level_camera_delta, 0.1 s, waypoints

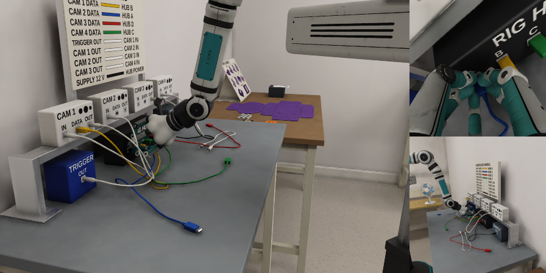R -213 342 1037, -79 56 25, 53 83 -17, 19, tips 0 -15 144, 13 -4 143, 15 11 144, -15 11 144, -13 -4 143. Base. Camera 401, 0 29 96, 100 0 0

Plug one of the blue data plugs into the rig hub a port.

R506505498497499491528t500486503i515495504m504516503r496516503l485495503 B500500500
